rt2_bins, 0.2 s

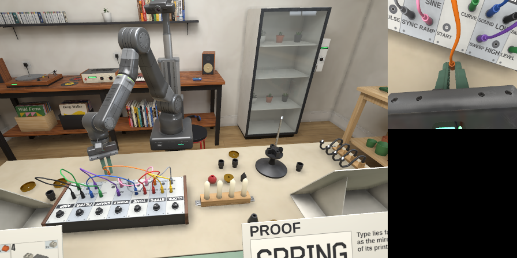R 478 -252 90, 20 8 -98, 40 -91 1, 10. Base. Camera 1167 92 668, -87 4 -49, 5 100 -2

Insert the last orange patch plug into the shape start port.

0 147 140 144 145 90 104 255 128 128 128
